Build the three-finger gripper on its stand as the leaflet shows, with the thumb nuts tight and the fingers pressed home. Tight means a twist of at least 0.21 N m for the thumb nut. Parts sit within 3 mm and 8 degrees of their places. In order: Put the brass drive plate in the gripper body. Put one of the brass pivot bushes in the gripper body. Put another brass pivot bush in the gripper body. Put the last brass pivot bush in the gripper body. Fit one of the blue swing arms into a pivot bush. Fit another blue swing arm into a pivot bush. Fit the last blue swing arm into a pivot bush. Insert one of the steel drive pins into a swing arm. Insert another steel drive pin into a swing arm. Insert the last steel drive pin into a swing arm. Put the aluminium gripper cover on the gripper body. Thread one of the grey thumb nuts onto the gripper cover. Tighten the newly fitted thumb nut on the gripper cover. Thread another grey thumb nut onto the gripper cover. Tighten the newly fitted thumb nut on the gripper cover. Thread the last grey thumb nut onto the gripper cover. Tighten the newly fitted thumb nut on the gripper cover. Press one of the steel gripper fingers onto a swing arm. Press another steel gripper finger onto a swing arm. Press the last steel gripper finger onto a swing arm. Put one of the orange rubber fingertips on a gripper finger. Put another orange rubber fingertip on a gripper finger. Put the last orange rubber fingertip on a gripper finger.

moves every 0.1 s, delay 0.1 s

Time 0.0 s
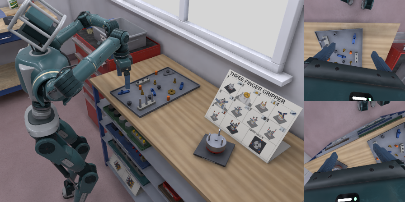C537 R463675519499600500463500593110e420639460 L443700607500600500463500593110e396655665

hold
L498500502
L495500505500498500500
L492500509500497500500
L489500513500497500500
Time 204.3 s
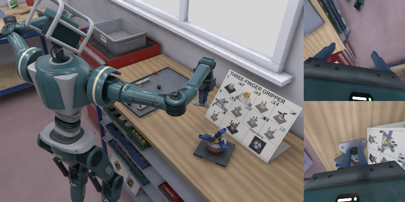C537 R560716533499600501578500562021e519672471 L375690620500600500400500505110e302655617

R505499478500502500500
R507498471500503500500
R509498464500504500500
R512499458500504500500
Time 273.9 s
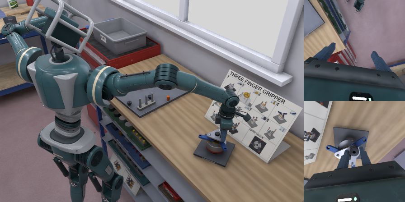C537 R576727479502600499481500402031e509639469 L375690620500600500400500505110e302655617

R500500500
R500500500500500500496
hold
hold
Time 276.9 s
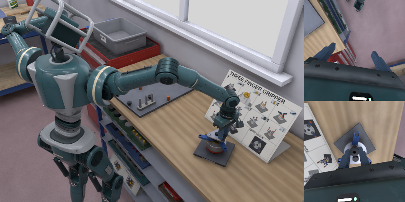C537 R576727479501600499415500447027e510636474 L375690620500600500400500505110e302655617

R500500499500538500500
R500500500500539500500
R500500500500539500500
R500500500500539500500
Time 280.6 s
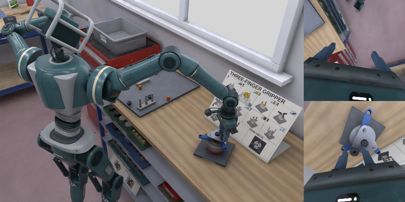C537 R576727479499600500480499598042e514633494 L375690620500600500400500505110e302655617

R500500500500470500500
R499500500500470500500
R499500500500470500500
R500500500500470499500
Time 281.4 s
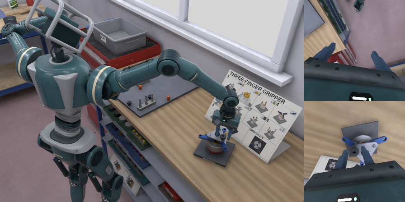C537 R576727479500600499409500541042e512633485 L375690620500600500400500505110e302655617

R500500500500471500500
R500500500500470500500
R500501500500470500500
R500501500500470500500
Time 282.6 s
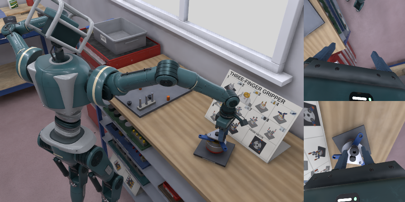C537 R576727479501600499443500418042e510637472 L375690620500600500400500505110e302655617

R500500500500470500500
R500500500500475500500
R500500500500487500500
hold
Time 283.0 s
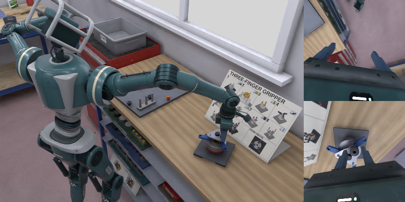C537 R576727479502600500480500402042e509639469 L375690620500600500400500505110e302655617

hold
hold
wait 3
R500500499500500499496
hold
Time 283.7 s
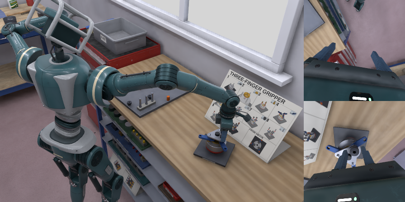C537 R576727479502600500480500402041e509639469 L375690620500600500400500505110e302655617

R500500500500500500496
hold
R500500500500500500496
R500500500
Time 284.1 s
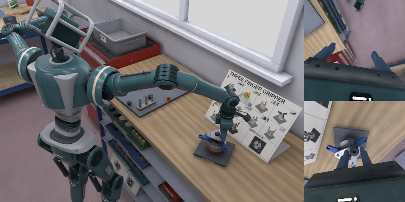C537 R576727479502600500480500402030e509639469 L375690620500600500400500505110e302655617

R500500500500500500496
hold
R500500500500500500496
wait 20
R500500500500506500500
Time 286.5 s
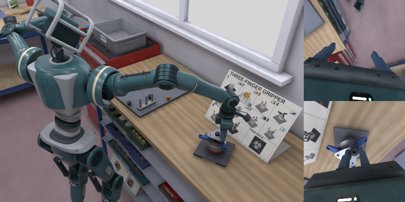C537 R576727479502600500480500402027e509639469 L375690620500600500400500505110e302655617

R500500500500521500500
R500500500500534500500
R500500500500539501500
R500500500501539501500
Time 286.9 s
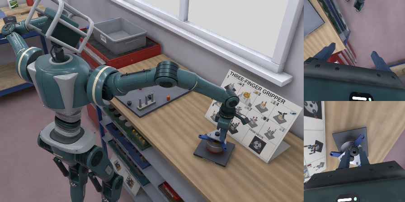C537 R576727479502600499453500412027e509638471 L375690620500600500400500505110e302655617

R500500500500538500500
R500500500500538500500
R500500500500539500500
R500500500500539500500
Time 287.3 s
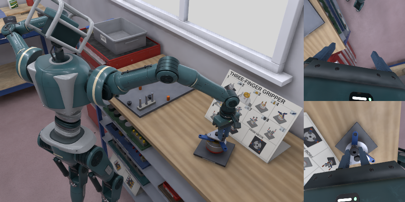C537 R576727479501600499408500460027e510636476 L375690620500600500400500505110e302655617

R500500500500539500500
R500500500500539500500
R500500500500538500500
R500500500500538500500
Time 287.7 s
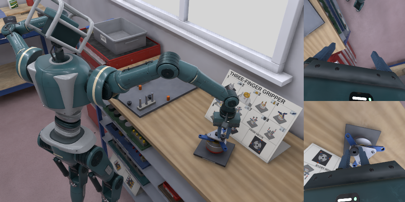C537 R576727479500600499402500519027e512634481 L375690620500600500400500505110e302655617

R500500500500539500500
R500500500500539500500
R500500500500539500500
R500500500501539500500
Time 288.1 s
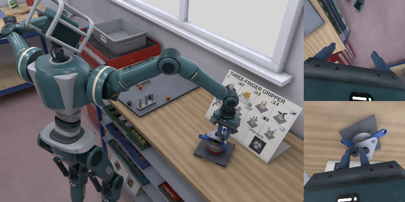C537 R576727479500600499430500571027e513633487 L375690620500600500400500505110e302655617

R500500500501538500500
R500500500500538501500
R500500500500539501500
R500500500500539500500
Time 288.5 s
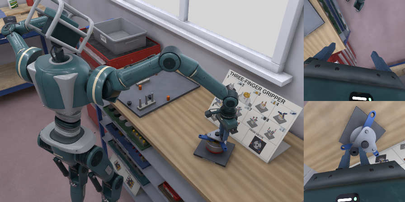C537 R576727479499600500482500598027e514633493 L375690620500600500400500505110e302655617

R500500500500532500500
R500500500500517500500
hold
hold
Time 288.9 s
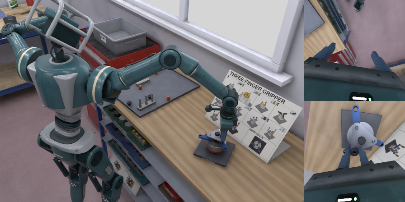C537 R576727479499600500520500598027e515634497 L375690620500600500400500505110e302655617

R500500500500500500515
hold
hold
hold
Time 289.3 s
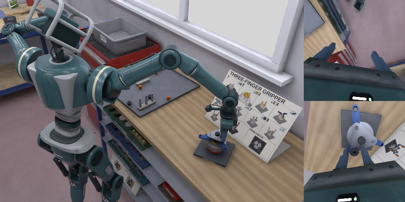C537 R576727479499600501520500598041e515634497 L375690620500600500400500505110e302655617

hold
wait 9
R500500500500495500500
R500500500500483500500
R500500500500474500500
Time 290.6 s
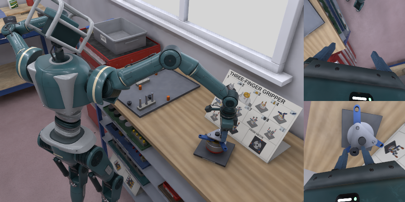C537 R576727479499600500513500599042e515634497 L375690620500600500400500505110e302655617

R500500500500471500500
R500500500500470500500
R500500500500470500500
R500500500500470500500
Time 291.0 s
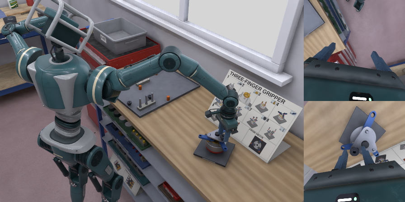C537 R576727479499600500468500595042e514633493 L375690620500600500400500505110e302655617

R499500500500470500500
R499500500500470500500
R500500500499470500500
R500500500499470499500
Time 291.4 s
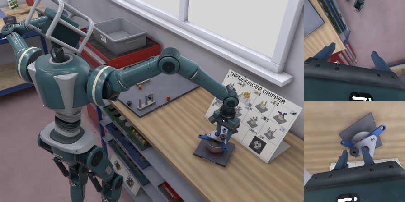C537 R576727478499600499429500570042e513633488 L375690620500600500400500505110e302655617

R500500500500470500500
R500500500500470500500
R500500500500471500500
R500500500500471500500
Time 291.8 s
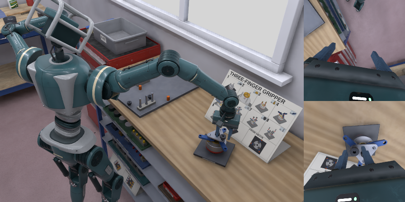C537 R576727478500600499407501536042e512633484 L375690620500600500400500505110e302655617

R500500500500470500500
R500500500500470500500
R500501500500470500500
R500500500500470500500
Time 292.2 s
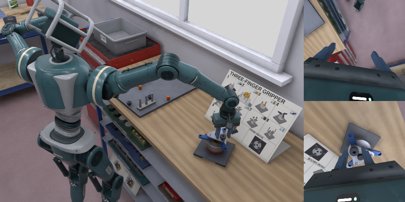C537 R576727479501600499401500485042e511634479 L375690620500600500400500505110e302655617

R500500500500470500500
R500500500500470499500
R500500500500470499500
R500500500500471500500
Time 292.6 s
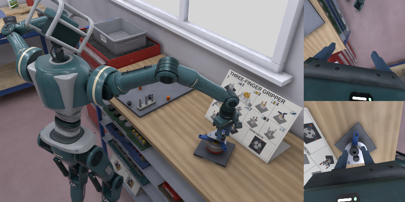C537 R576727479502600499419501442042e510636475 L375690620500600500400500505110e302655617

R501500500499471500500
R501500501500470500500
R500500501500470500500
R500500500500470500500
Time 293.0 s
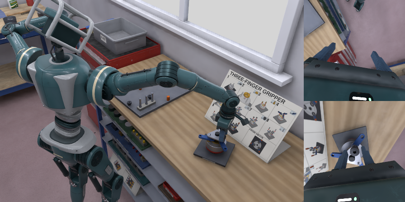C537 R576727479502600500453501412042e510638471 L375690620500600500400500505110e302655617

R499500500500475500500
R499500499500487500500
hold
hold
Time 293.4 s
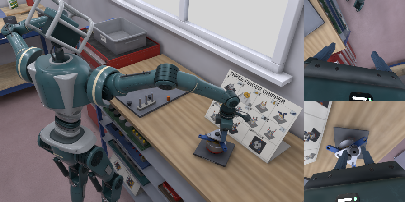C537 R576727479502600500480501402042e509639469 L375690620500600500400500505110e302655617

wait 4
R501500500500500500496
hold
hold
R499500500500500500496
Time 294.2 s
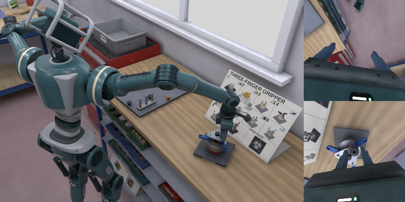C537 R576727479502600500480501402038e509639469 L375690620500600500400500505110e302655617

hold
R500500500500500500496
hold
R500500500500500500496
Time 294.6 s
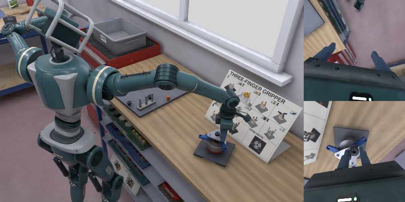C537 R576727479502600500480501402030e509639469 L375690620500600500400500505110e302655617

hold
R500500500500500500496
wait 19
R500500500500506500500
R500500500500521500500
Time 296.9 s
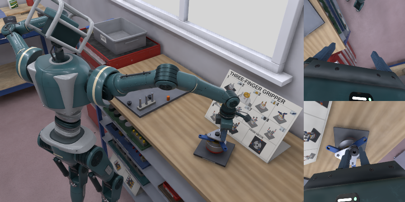C537 R576727479502600500480501402027e509639469 L375690620500600500400500505110e302655617

R500500500500534500500
R500500500500539500500
R500500500500539500500
R500500500500538500500
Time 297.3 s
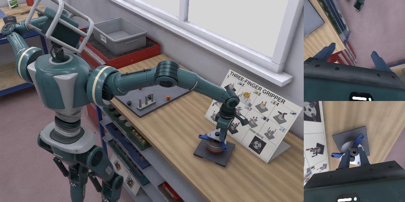C537 R576727479502600500440501420027e510637472 L375690620500600500400500505110e302655617

R500500500500538500500
R500500500500539500500
R500500500500539500500
R500500500500539500500
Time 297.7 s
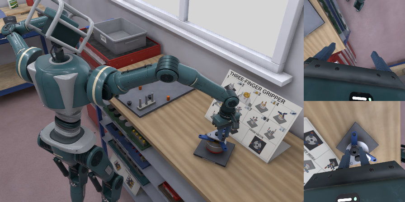C537 R576727479501600499405501468027e511635477 L375690620500600500400500505110e302655617

R500500500500539500500
R500500500501538500500
R500500500501538500500
R500500500500539500500
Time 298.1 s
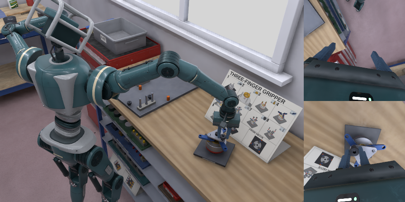C537 R576727479501600499404501526027e512633483 L375690620500600500400500505110e302655617

R500500500500539501500
R500500500500539501500
R500500500500539500500
R500500500500538500500
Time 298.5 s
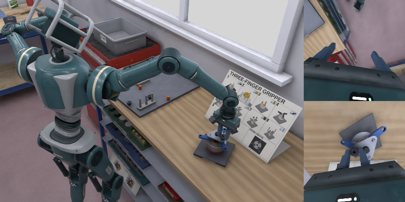C537 R576727479499600499436500577027e513633489 L375690620500600500400500505110e302655617

R500500500500538500500
R500500500500539500500
R500500500500539500500
R500500500501532500500
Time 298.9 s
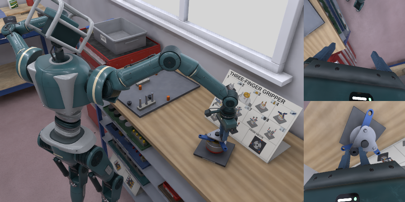C537 R576727479499600500490500599027e514633495 L375690620500600500400500505110e302655617

R500500500500517500500
hold
hold
R500500500500500500515
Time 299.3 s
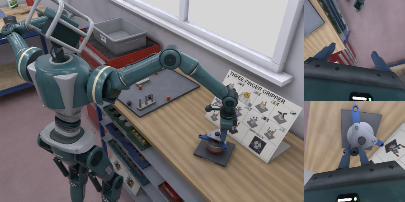C537 R576727479499600500520500598027e515634498 L375690620500600500400500505110e302655617

hold
hold
hold
hold
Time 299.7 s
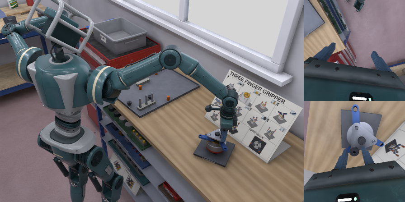C537 R576727479499600500520500598042e515634498 L375690620500600500400500505110e302655617

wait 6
R500500500500495500500
R500500500500483500500
R500500500500474500500
R500500500500471500500
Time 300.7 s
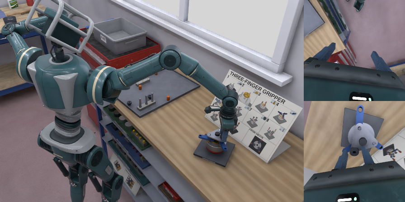C537 R576727479499600500503500600042e515633497 L375690620500600500400500505110e302655617

R500500500500470500500
R500500500500470500500
R500500500500470500500
R500500500500470500500
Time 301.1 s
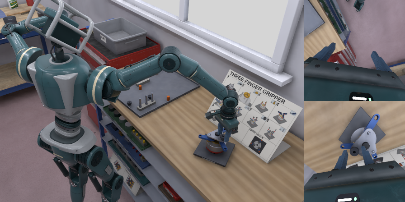C537 R576727479499600500458500591042e514633492 L375690620500600500400500505110e302655617

R500500500500470500500
R500500500500470500500
R500500500500470499500
R500500501500470499500
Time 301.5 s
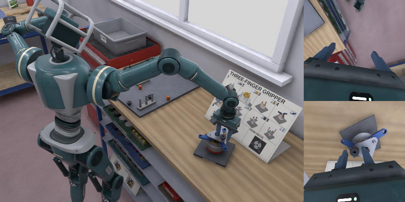C537 R576727478499600499425500566042e513633487 L375690620500600500400500505110e302655617

R499500500499471500500
R500500500499471500500
R500500500500470500500
R500500500500470500500
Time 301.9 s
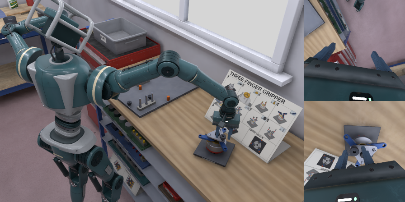C537 R576727479501600499403501526042e512633483 L375690620500600500400500505110e302655617

R500500499500470500500
R500500500500470500500
R500500500500470500500
R500500500500470500500
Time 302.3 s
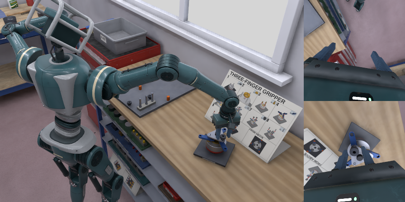C537 R576727479501600499403501474042e511635478 L375690620500600500400500505110e302655617

R500500500500471500500
R500501500499471499500
R501500500499470499500
R500500500500470500500
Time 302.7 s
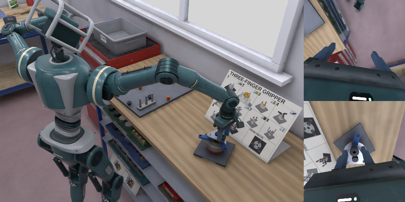C537 R576727479502600499425501434042e510636474 L375690620500600500400500505110e302655617

R500500500500470500500
R500500500500470500500
R500500500500470500500
R500500500500475500500
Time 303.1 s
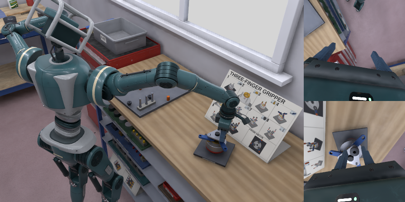C537 R576727479502600500463501407042e510638471 L375690620500600500400500505110e302655617

R500500500500487500500
hold
hold
hold
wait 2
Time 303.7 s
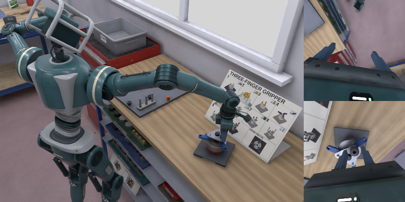C537 R576727479502600500480501402042e509639469 L375690620500600500400500505110e302655617

hold
R500500500500500500496
hold
R500500500500500500496
hold
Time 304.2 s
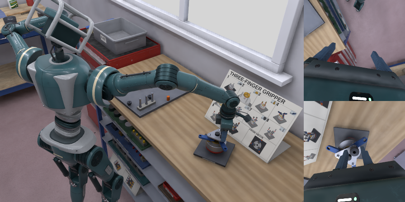C537 R576727479502600500480501402034e509639469 L375690620500600500400500505110e302655617

R500500500500500500496
hold
R500500500500500500496
hold
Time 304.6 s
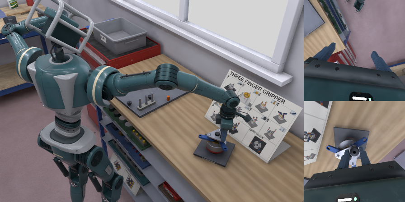C537 R576727479502600500480501402027e509639469 L375690620500600500400500505110e302655617

R500500501500500500496
hold
hold
hold
hold
hold
R500500500
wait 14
R500500500500506500500
R500500500500521500500
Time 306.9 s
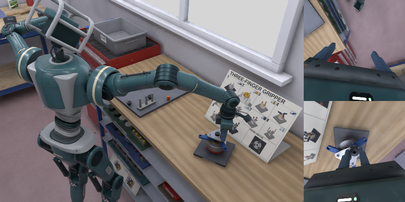C537 R576727479502600500479501402027e509639469 L375690620500600500400500505110e302655617

R500500500500533500500
R500500500500537500500
R499500500500538500500
R499500500501538500500
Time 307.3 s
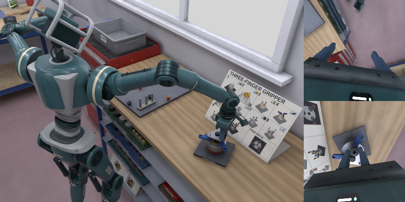C537 R576727479502600499435501424027e510637472 L375690620500600500400500505110e302655617

R500500500501532500500
R500500500500517500500
hold
hold
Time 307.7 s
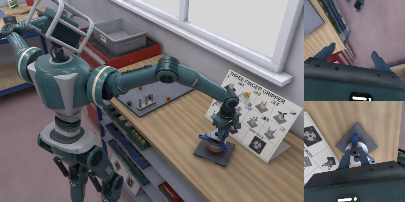C537 R576727478502600499412501452027e510636476 L375690620500600500400500505110e302655617

R500500500500500500515
hold
hold
hold
